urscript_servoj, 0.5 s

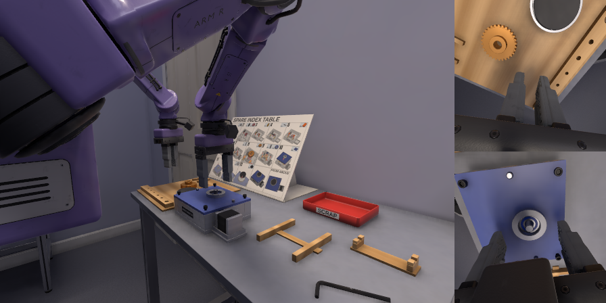R joints 125 16 58 108 -40 -75 2, 419 -14 97, 0 0 -100, 100 5 0, 70. L joints 164 16 6 126 -12 -48 141, 408 246 107, 0 -1 -100, -95 -31 1, 18. Torso joints 672. Base. Camera 86 -498 253, 61 78 -14, 79 -61 -2
servoj([2.1894, 0.2838, 1.0184, 1.8764, -0.6909, -1.3090, 0.0435]) # right
rq_move(64) # right
servoj([2.8566, 0.2709, 0.1000, 2.1976, -0.2051, -0.8419, 2.4587]) # left
rq_move(207) # left
set_torso([0.672])
set_base([0.000, 0.000, 0.0000])

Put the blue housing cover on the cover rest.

servoj([2.1967, 0.2704, 1.0103, 1.8754, -0.6854, -1.2962, 0.1101]) # right
servoj([2.8518, 0.2732, 0.0852, 2.1900, -0.2167, -0.8396, 2.4481]) # left
set_torso([0.673])
set_base([0.000, 0.000, -0.0001])
